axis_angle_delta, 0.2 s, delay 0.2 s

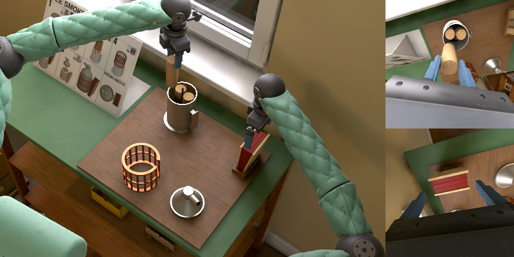R 776 -344 983, 0 0 -100, -96 27 0, 109. L 864 -31 1097, 0 0 -100, -67 -74 0, 38. Camera -221 -411 2320, 57 16 -81, 33 -94 5

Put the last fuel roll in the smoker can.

right position: 0.0 0.0 0.0
left position: -1.0 -1.9 -0.7; rotation: -0.02 -0.01 1.00 13.2; gripper: 3.3
